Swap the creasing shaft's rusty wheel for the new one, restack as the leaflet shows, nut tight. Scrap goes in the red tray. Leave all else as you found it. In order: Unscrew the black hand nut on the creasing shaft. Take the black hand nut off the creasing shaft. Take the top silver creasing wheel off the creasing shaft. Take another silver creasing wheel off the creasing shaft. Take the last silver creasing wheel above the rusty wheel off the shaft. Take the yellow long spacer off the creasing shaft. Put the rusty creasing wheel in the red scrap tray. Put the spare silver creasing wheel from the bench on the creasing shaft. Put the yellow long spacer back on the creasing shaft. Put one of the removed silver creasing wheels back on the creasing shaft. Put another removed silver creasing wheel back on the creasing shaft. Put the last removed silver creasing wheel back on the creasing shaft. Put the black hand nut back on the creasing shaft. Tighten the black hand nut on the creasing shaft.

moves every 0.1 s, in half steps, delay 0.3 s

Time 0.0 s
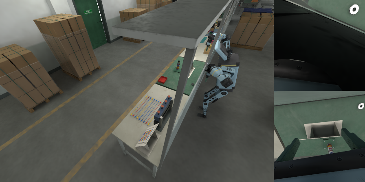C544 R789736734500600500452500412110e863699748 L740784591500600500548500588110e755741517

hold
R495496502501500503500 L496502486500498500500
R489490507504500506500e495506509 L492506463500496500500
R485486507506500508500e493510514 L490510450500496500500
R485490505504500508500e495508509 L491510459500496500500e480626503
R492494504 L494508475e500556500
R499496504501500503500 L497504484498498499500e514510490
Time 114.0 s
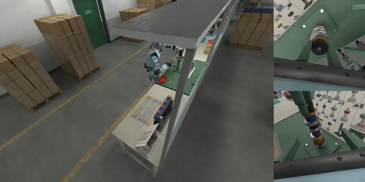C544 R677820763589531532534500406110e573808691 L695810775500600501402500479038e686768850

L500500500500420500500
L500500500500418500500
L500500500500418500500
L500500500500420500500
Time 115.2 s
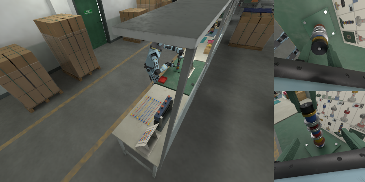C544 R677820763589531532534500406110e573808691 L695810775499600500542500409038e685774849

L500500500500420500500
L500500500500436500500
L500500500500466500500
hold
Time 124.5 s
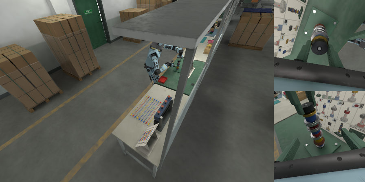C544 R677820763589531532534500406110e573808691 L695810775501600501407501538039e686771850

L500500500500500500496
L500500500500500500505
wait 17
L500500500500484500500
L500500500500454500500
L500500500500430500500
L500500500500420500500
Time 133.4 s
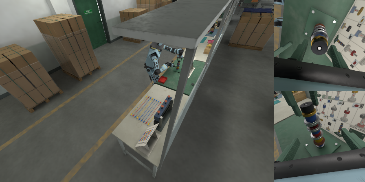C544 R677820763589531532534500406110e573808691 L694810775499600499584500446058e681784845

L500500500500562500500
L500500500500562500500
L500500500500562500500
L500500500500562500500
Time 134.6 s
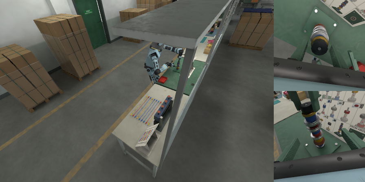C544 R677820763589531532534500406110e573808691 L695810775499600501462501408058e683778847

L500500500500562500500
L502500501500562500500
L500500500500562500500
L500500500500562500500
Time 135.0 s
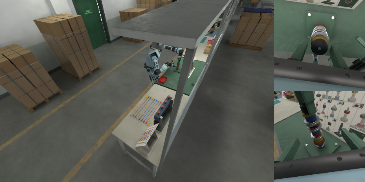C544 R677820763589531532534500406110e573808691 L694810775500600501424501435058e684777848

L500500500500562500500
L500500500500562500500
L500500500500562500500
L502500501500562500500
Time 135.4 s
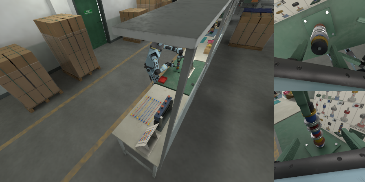C544 R677820763589531532534500406110e573808691 L695810775501600501403501475058e684776848

L502500501500562500500
L500498500500548500500
L498498499500524500500
hold
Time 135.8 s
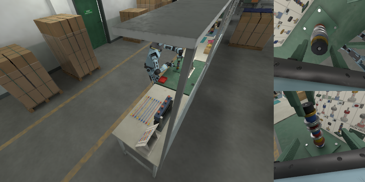C544 R677820763589531532534500406110e573808691 L695810775501600501401501516058e684775849

hold
hold
hold
hold
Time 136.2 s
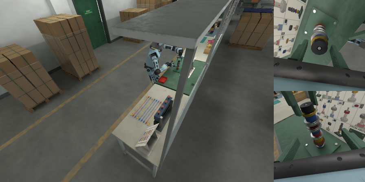C544 R677820763589531532534500406110e573808691 L695810775501600501407501537058e685774849

hold
L501500498500500500496
hold
L500500500500500500496
hold
L500502500500500500496
hold
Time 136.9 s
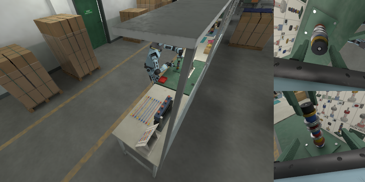C544 R677820763589531532534500406110e573808691 L695810775501600501407501537050e685774849

L500500500500500500496
hold
L500500500500500500496
L500500500
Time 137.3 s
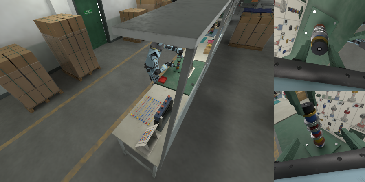C544 R677820763589531532534500406110e573808691 L695810775501600501407501537042e685775849

L500500500500500500496
hold
L500500500500500500496
L500500500500500500505
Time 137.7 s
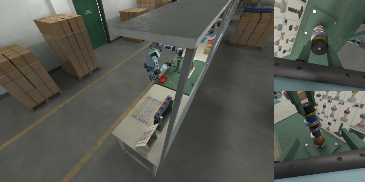C544 R677820763589531532534500406110e573808691 L695810775501600501407501537038e685774849

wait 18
L500500500500484500500
L500500500500456500500
L500500500500436500500
L500500500500428500500
L500500500500428500500
L500500500500428500500
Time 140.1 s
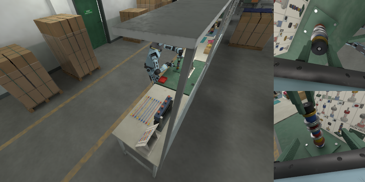C544 R677820763589531532534500406110e573808691 L695810775501600501401501517038e684776848

L500500500500428500500
L500500500500428500500
L500500500500428500500
L500500500500428500500
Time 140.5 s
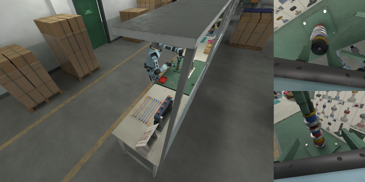C544 R677820763589531532534500406110e573808691 L695810775500600501407501464038e683778847

L500500500500428500500
L500500500500430500500
L500500500500444500500
L500500500500472500500
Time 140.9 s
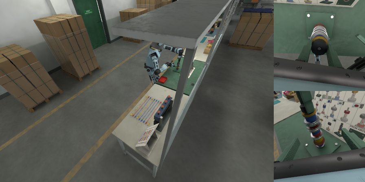C544 R677820763589531532534500406110e573808691 L695810775499600501438501421038e682780846

hold
hold
hold
hold
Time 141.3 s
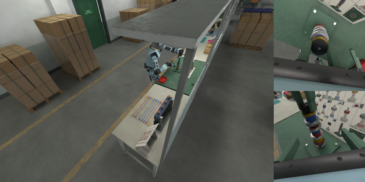C544 R677820763589531532534500406110e573808691 L695810775499600501466501406038e682782846

L500498500
Le505488504
L500496500
L500500500e499504497
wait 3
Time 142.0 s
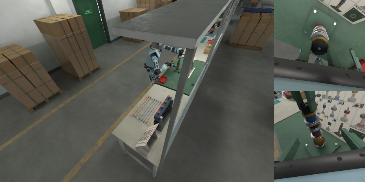C544 R677820763589531532534500406110e573808691 L695810775499600501466501406038e682781846

hold
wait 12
L500500500500500500520
hold
hold
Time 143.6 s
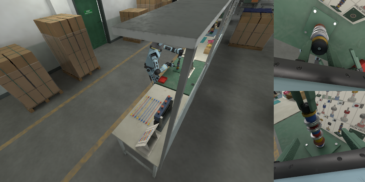C544 R677820763589531532534500406110e573808691 L695810775499600501466501406038e682782846

hold
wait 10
L500500500500500500497
hold
L500500500500500500497
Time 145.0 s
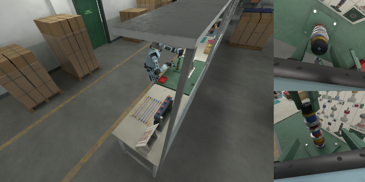C544 R677820763589531532534500406110e573808691 L695810775499600501466501406058e682782846

L500500500500500500497
L500500500500500500497
L500500500500500500497
L500500500500500500497
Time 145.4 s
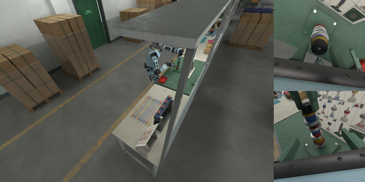C544 R677820763589531532534500406110e573808691 L695810775499600501466501406052e682782846

L500500500500500500497
L500500500500500500497
L500500500500500500497
L500500500500500500497
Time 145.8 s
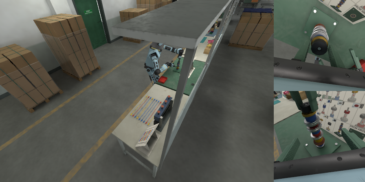C544 R677820763589531532534500406110e573808691 L695810775499600501466501406046e682782846

L500500500500500500497
L500500500500500500497
L500500500500500500497
L500500500500500500497
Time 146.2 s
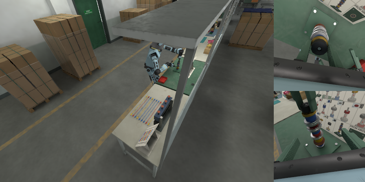C544 R677820763589531532534500406110e573808691 L695810775499600501466501406040e682782846

L500500500500500500497
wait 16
L500500500500492500500
L500500500500480500500
L500500500500472500500
L500500500500470500500
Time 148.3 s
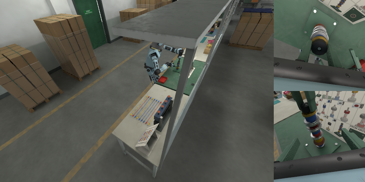C544 R677820763589531532534500406110e573808691 L695810775499600501468501405038e682782846

L500500500500468500500
L500500500500468500500
L500500500501468498500
L500500500501470498500
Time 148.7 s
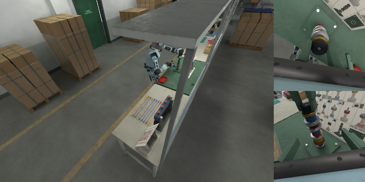C544 R677820763589531532534500406110e573808691 L695810775499600501489501401038e681783845

L500500500500470500500
L500500500502468501500
L500500500502468501500
L500500500500470500500
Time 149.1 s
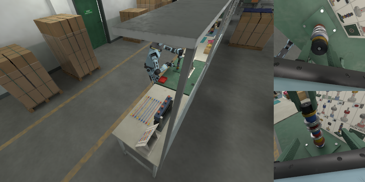C544 R677820763589531532534500406110e573808691 L695810775499600501512501401039e681784845

L500500500501470498500
L500500500501468498500
L500500500500468500500
L500500500502470501500
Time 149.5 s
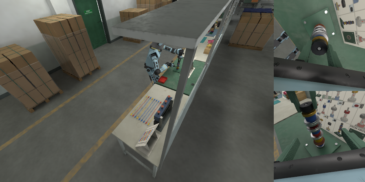C544 R677820763589531532534500406110e573808691 L695810775499600501535501406039e680785844

L500500500502470501500
L500500500500468500500
L500500500500476500500
hold
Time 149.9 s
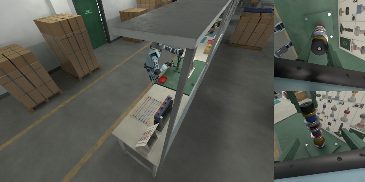C544 R677820763589531532534500406110e573808691 L695810775499600501553501415039e680785844

hold
L500500500500500500520
hold
hold
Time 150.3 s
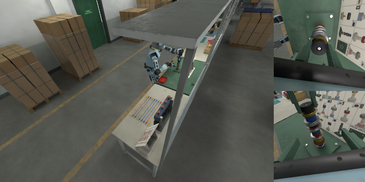C544 R677820763589531532534500406110e573808691 L695810775499600500564501423038e680785844

hold
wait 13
L500500500500514500500
L500500500500538500500
L500500500500556500500
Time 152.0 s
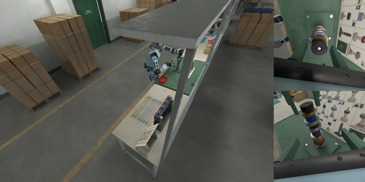C544 R677820763589531532534500406110e573808691 L695810775499600500564501423059e680785844

L500500500499562502500
L500500500499562502500
L502500501500562500500
L500500500500562500500
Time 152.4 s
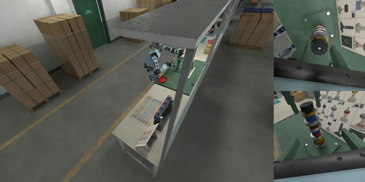C544 R677820763589531532534500406110e573808691 L694810775499600501533501406059e681784845

L500500500499562502500
L500500500499562502500
L500498500497562501500
L498498499498562499500
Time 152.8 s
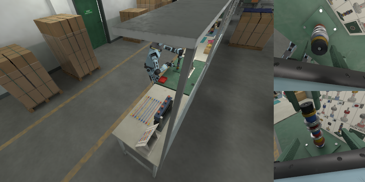C544 R677820763589531532534500406110e573808691 L695810775499600501487501401059e682782846

L498500499500562500500
L500500500500562500500
L502500501499562502500
L502500501499562502500
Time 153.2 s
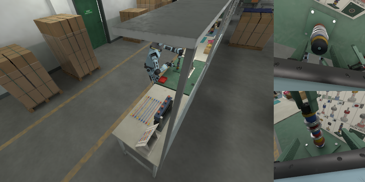C544 R677820763589531532534500406110e573808691 L694810775499600501444500417059e683780846

L500500500500562500500
L500500500500562500500
L500500500500562500500
L500500500500562500500
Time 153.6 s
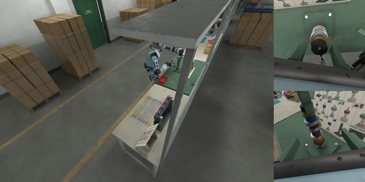C544 R677820763589531532534500406110e573808691 L695810775499600501413499451059e683779847

L498500499499562502500
L498500499499562502500
L500500500500562500500
L500500500500562500500
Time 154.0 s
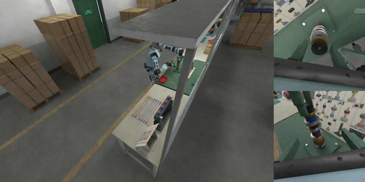C544 R677820763589531532534500406110e573808691 L694810775499600502400499495059e684777847

L500500500499562502500
L502500501497562501500
L502500501498562499500
L500500500500562500500
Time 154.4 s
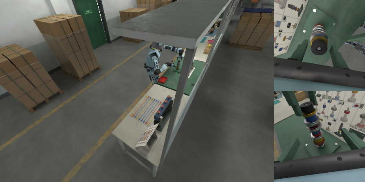C544 R677820763589531532534500406110e573808691 L694810775499600502409498541059e684776847

L500500500500548500500
L500500500500524500500
hold
hold
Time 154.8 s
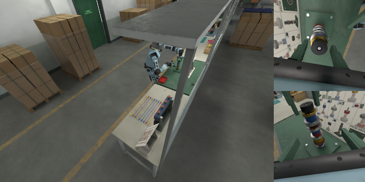C544 R677820763589531532534500406110e573808691 L695810775499600502434498575059e684775848

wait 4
L500500500500500500497
hold
L500500500500500500497
L500500500500500500497
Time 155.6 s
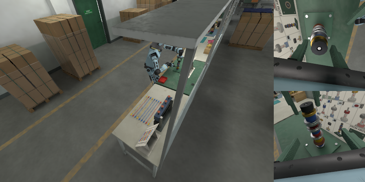C544 R677820763589531532534500406110e573808691 L695810775499600502436498577059e684775848

L500500500500500500497
L500500500500500500497
L500500500500500500497
L500500500500500500497
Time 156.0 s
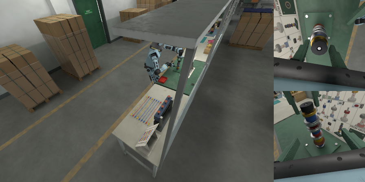C544 R677820763589531532534500406110e573808691 L695810775499600502436498577052e684775848

L500500500500500500497
L500500500500500500497
L500500500500500500497
L500500500500500500497
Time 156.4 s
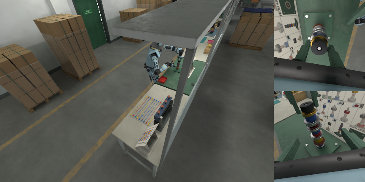C544 R677820763589531532534500406110e573808691 L695810775499600502436498577046e684775848

L500500500500500500497
L500500500500500500497
L500500500500500500497
L499500502500500500497
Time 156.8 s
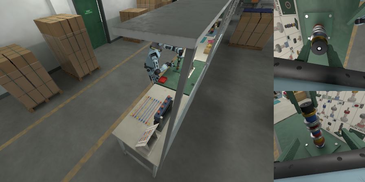C544 R677820763589531532534500406110e573808691 L695810775499600502436498577040e684775848

hold
hold
hold
L500500500
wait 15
L500500500500482500500
L500500500500452500500
L500500500500430500500
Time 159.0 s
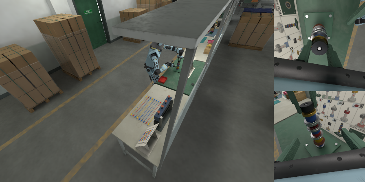C544 R677820763589531532534500406110e573808691 L695810775499600501436499577039e684775848

L500500500500422500500
L500500500502422501500
L500500500503422499500
L500500500501422498500
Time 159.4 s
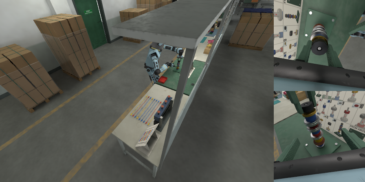C544 R677820763589531532534500406110e573808691 L695810775499600501412499548039e684776848

L500500500500422500500
L500500500500422500500
L500500500500422500497
L500500500500422500500
